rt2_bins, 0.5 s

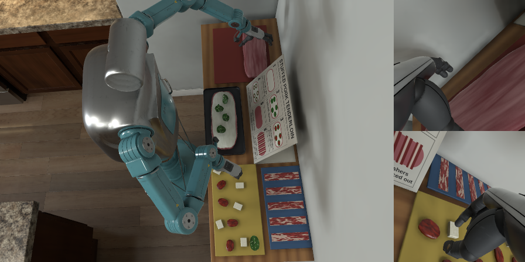R 354 -257 941, 0 0 -100, 85 -53 0, 17, tips 15 24 124, 15 70 126, 7 44 74. L 578 408 931, 0 0 -100, -99 10 0, 96, tips 15 32 111, 21 -125 112, 4 -125 113. Base. Camera 288 -636 2367, -4 39 -92, 99 -11 -9

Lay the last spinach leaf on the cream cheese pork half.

0 138 30 126 129 128 77 209 128 128 128 128 128 128 128 128 128 128 128 128 128 128 128 0 128 128 128 128 128 128 128 128 128 128 128 128
